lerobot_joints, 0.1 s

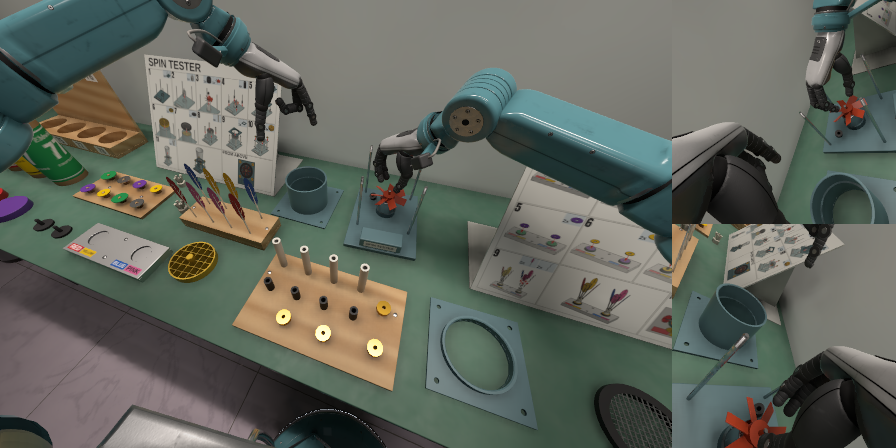R joints 103 24 -80 88 72 -63 21, 625 -20 110, 4 -1 -100, 71 70 2, 30, tips 15 25 124, 21 69 125, 4 70 126. L joints 119 46 -84 84 102 -69 -7, 625 201 212, 0 0 -100, -68 73 0, 69, tips 17 10 124, 15 -105 124, 6 -44 74. Torso joints 157. Base. Head 12 49. Camera 214 16 424, 64 13 -76, 21 -98 0
{"right_j1.pos": 103.1, "right_j2.pos": 23.9, "right_j3.pos": -80.1, "right_j4.pos": 88.0, "right_j5.pos": 72.1, "right_j6.pos": -63.1, "right_j7.pos": 20.7, "right_grip.pos": 31, "right_thumb_x.pos": 14.9, "right_thumb_y.pos": 24.7, "right_thumb_z.pos": 124.2, "right_index_x.pos": 21.4, "right_index_y.pos": 69.2, "right_index_z.pos": 124.9, "right_middle_x.pos": 3.8, "right_middle_y.pos": 69.9, "right_middle_z.pos": 125.5, "left_j1.pos": 118.7, "left_j2.pos": 46.0, "left_j3.pos": -83.7, "left_j4.pos": 84.4, "left_j5.pos": 102.3, "left_j6.pos": -69.3, "left_j7.pos": -7.5, "left_grip.pos": 72, "left_thumb_x.pos": 17.0, "left_thumb_y.pos": 9.8, "left_thumb_z.pos": 123.7, "left_index_x.pos": 15.3, "left_index_y.pos": -104.7, "left_index_z.pos": 123.8, "left_middle_x.pos": 6.0, "left_middle_y.pos": -43.5, "left_middle_z.pos": 74.0, "t1.pos": 156.6, "forward.pos": 0.0, "left.pos": 0.0, "turn_left.pos": 0.0, "pan.pos": 11.8, "tilt.pos": 49.2}

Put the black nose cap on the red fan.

{"right_j1.pos": 103.1, "right_j2.pos": 23.9, "right_j3.pos": -80.1, "right_j4.pos": 88.0, "right_j5.pos": 72.0, "right_j6.pos": -63.1, "right_j7.pos": 20.7, "right_grip.pos": 31, "right_thumb_x.pos": 14.8, "right_thumb_y.pos": 24.7, "right_thumb_z.pos": 124.3, "right_index_x.pos": 21.1, "right_index_y.pos": 68.5, "right_index_z.pos": 124.9, "right_middle_x.pos": 3.9, "right_middle_y.pos": 69.9, "right_middle_z.pos": 125.6, "left_j1.pos": 118.7, "left_j2.pos": 46.0, "left_j3.pos": -83.7, "left_j4.pos": 84.4, "left_j5.pos": 102.3, "left_j6.pos": -69.3, "left_j7.pos": -7.5, "left_grip.pos": 74, "left_thumb_x.pos": 15.0, "left_thumb_y.pos": 11.8, "left_thumb_z.pos": 122.7, "left_index_x.pos": 15.1, "left_index_y.pos": -106.1, "left_index_z.pos": 123.1, "left_middle_x.pos": 6.1, "left_middle_y.pos": -43.6, "left_middle_z.pos": 73.7, "t1.pos": 156.6, "forward.pos": 0.0, "left.pos": -0.1, "turn_left.pos": 0.0, "pan.pos": 11.8, "tilt.pos": 49.2}
